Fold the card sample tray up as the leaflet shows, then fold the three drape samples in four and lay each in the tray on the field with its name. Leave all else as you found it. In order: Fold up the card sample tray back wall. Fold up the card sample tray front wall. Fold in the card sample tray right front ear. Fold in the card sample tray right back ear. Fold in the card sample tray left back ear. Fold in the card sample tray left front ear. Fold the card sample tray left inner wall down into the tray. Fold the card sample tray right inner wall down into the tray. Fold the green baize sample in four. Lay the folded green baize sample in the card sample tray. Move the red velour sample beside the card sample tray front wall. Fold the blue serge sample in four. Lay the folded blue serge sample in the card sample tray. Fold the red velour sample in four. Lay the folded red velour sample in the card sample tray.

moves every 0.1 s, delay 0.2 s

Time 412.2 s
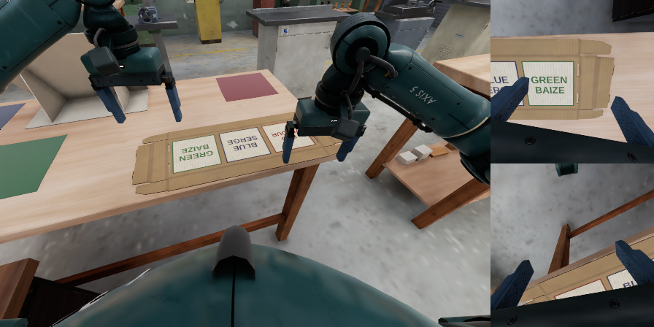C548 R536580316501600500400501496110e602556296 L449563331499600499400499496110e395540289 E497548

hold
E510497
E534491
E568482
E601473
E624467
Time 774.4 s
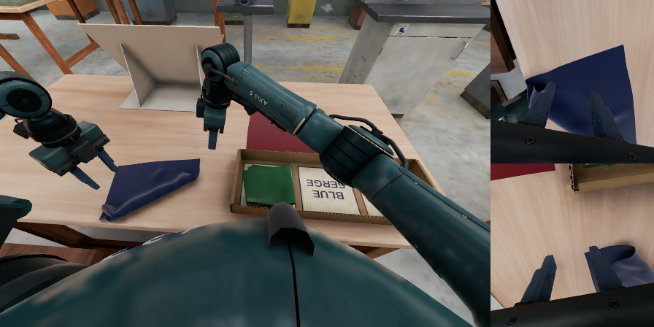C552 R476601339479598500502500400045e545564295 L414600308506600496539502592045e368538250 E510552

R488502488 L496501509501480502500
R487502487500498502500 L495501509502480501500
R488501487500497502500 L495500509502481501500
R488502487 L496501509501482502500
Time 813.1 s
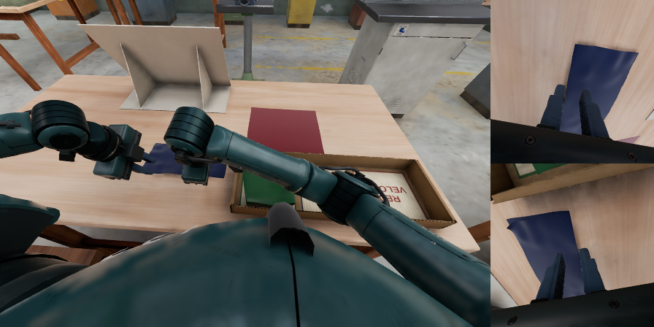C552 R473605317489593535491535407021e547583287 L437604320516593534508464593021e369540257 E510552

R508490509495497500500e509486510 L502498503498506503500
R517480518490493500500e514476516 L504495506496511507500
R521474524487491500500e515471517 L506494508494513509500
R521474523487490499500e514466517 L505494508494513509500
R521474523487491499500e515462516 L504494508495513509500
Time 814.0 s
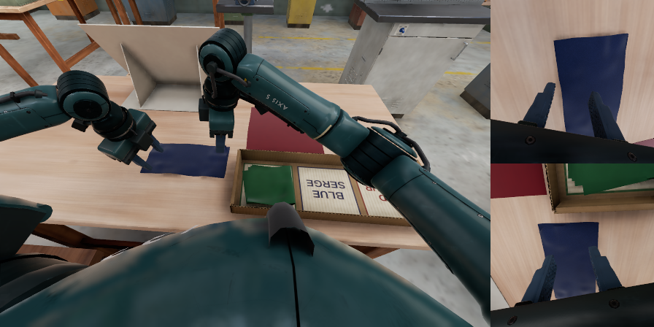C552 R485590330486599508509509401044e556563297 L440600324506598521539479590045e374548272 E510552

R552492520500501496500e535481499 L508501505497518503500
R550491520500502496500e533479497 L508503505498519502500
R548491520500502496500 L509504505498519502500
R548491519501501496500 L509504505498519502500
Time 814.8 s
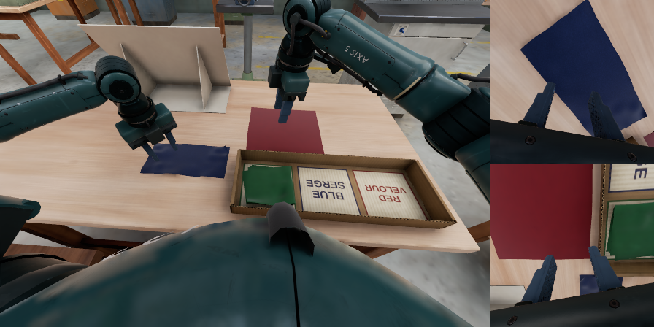C552 R526582348496600507508507401044e581547296 L446601329503599510580492559045e381553284 E510552

R552498506 L510504505498519502500
R553499502 L509503505499520502500
R551500501 L509503504499520501500
R550500502 L509503505498519501500
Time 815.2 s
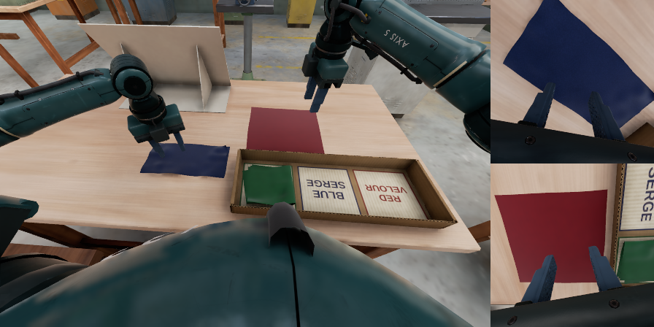C552 R547579354500600507508507401044e591542292 L450602331503600506594495535045e385554289 E510552

R549501502 L510503505498519502500
R551500500 L509503505498519502500
R547498498 L507503504498518501500
R530498499 L505502502499511500500
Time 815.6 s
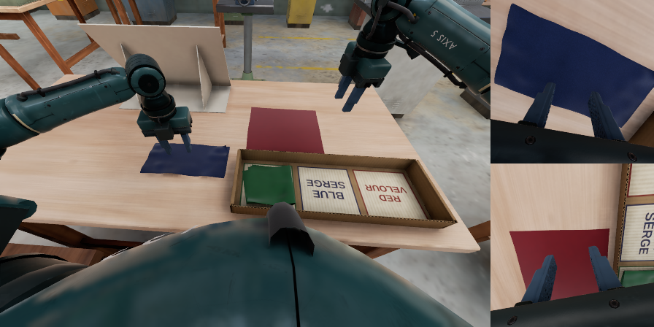C552 R568580354499600507508507401044e601543286 L454603333502600503600498507045e389556294 E510552

R511499500 L502501501500504500500
hold
R500500500
L500501500
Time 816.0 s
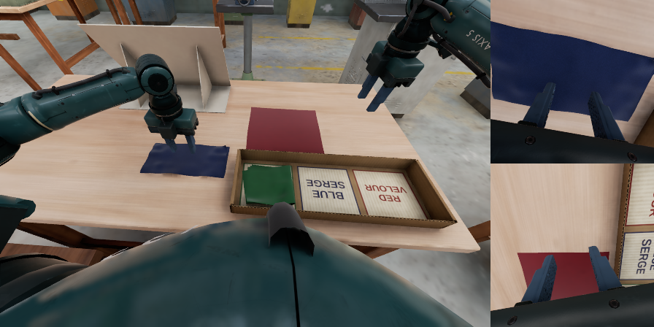C552 R581579354499600507508507401044e606542283 L456604335501600501599499490045e392556296 E510552

L499508500
L498515500500499500500
L498519499500498501500
L499518500
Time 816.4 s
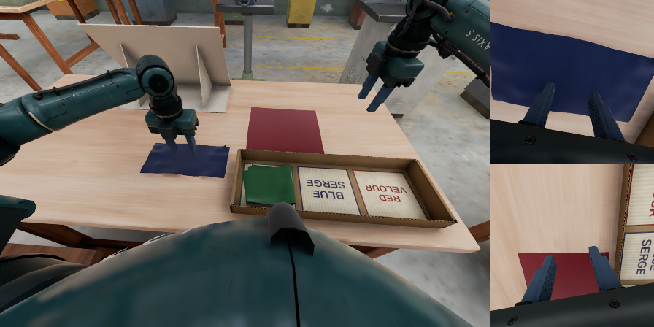C552 R581579354500600507508507401044e606542283 L455605335501600501600499490045e392557296 E510552

L500512500500499500500e499500499
hold
L500499500
hold
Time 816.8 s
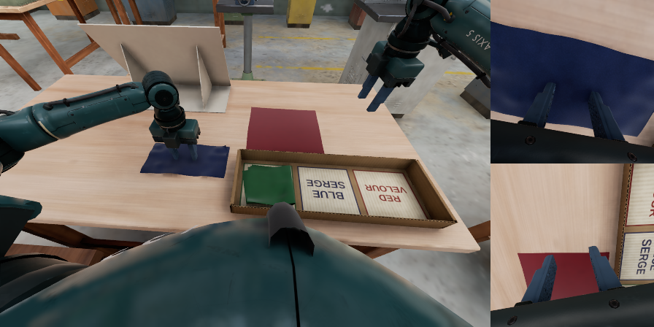C552 R581579354500600507508507401044e606542283 L455613334501600500600499492045e392559295 E510552

hold
L500500500
L500501500
L500502500
L500503500
L500504500
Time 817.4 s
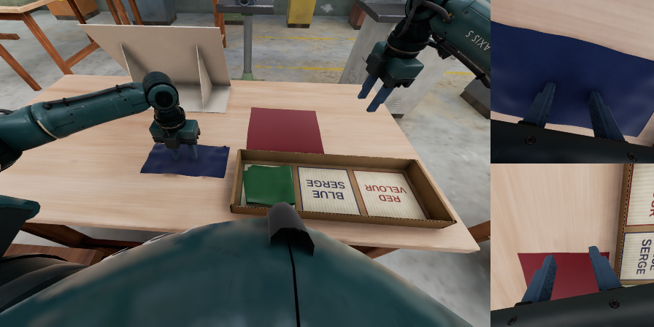C552 R581579354500600507508507401044e606542283 L455612334501600501600499493045e391558295 E510552

L500504500
L500503500
L500503500
L500504500
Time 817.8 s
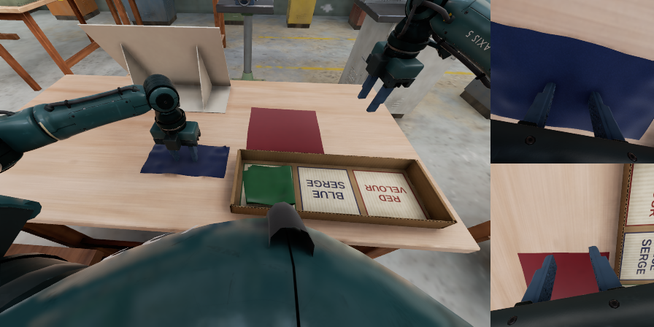C552 R581579354500600507508507401044e606542283 L455614334501600501600499492045e392559295 E510552

hold
hold
L500503500
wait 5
L500503500500500500497
hold
L499503500500500500497
hold
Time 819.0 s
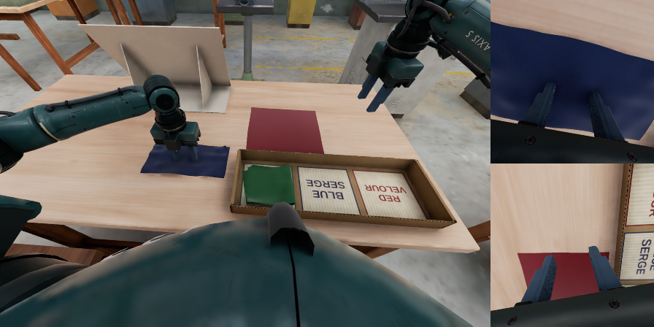C552 R581579354500600507508507401044e606542283 L455614335501600501600499492043e391559295 E510552

L500503500500500501497
hold
L500503500500500500497
hold
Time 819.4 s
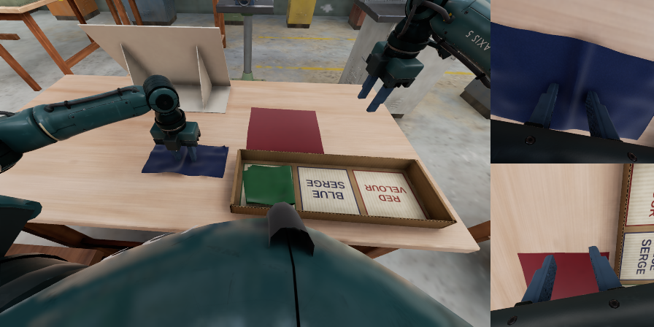C552 R581579354500600507508507401044e606542283 L455614335501600501600499492037e391559295 E510552

L499503499500500500497
hold
L499503500499500500497
hold
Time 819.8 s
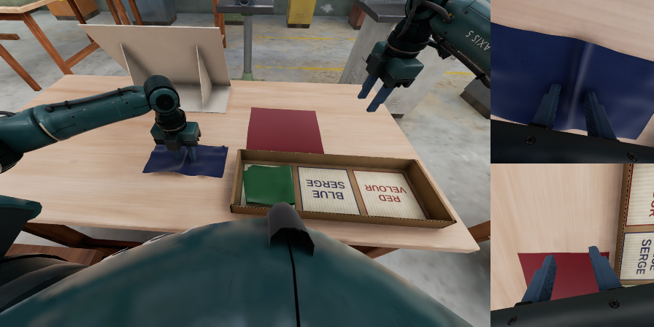C552 R581579354500600507508507401044e606542283 L455614335501600502600499492032e391559295 E510552

L499504500500500501497
hold
L500503499500499500497
hold
